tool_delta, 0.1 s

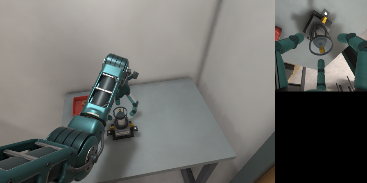R -77 576 472, 3 99 -14, 24 -14 -96, 80, tips 0 -49 152, 41 24 152, -41 24 153. Base. Camera 716, -1 71 71, 100 1 0

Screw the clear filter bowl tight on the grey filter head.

R496507457510500490501t500501500i501500500m499501500 B500500500
